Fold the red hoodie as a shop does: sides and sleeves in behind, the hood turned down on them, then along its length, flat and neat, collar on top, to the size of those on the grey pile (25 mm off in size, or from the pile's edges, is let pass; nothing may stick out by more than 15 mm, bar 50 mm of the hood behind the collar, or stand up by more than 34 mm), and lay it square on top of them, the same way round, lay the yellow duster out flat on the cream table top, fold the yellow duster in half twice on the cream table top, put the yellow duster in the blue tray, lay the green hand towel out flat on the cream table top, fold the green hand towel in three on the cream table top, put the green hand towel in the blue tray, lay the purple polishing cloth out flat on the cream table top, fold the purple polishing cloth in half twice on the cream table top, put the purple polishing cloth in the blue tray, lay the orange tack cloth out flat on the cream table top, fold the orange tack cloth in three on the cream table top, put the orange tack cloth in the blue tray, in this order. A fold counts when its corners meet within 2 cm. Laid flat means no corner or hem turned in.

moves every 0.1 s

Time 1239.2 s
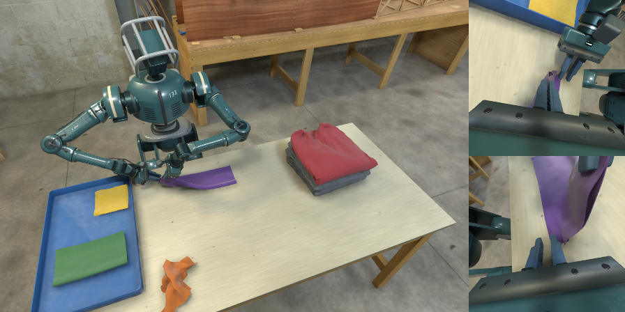C544 R404782496573564524524510403016e295718490 L416762479449586505474479594003e509717515

L499504505
L498503504
L498503504
L498504504
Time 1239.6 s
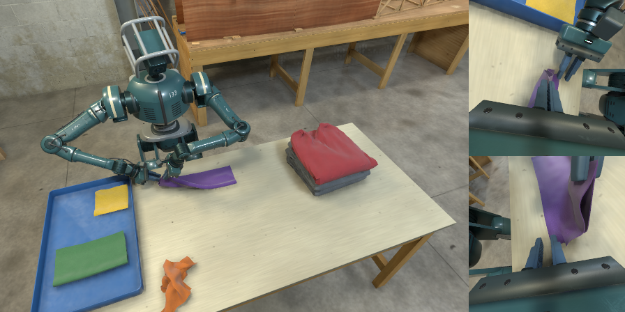C544 R404782496573564524524510403016e295718490 L415764481449586505474479594003e509718515

L499503503
hold
hold
hold
L500497501
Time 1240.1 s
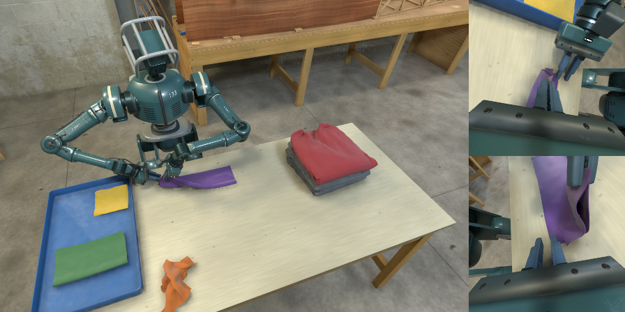C544 R404782496573564525524510403016e295718490 L415765482449586505474479594003e509719515

L500493503
L499491504
L499491503
L499492503
